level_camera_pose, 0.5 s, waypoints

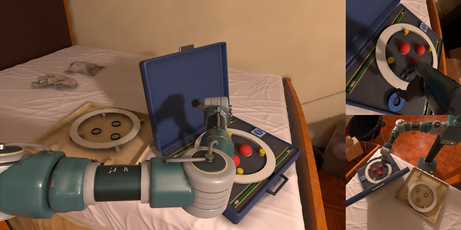R 157 562 617, -30 93 -22, 76 37 53, 31, tips 15 24 124, 24 70 126, 6 70 125, -10 40 65, -22 39 60. Base. Camera 648, 2 53 85, 100 -4 0
R539641404470593478576537553031t500500500i500500500m500500500r500500500l500500500 B500500500

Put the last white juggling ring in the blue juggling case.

R514633400471590466563544564031r500500501
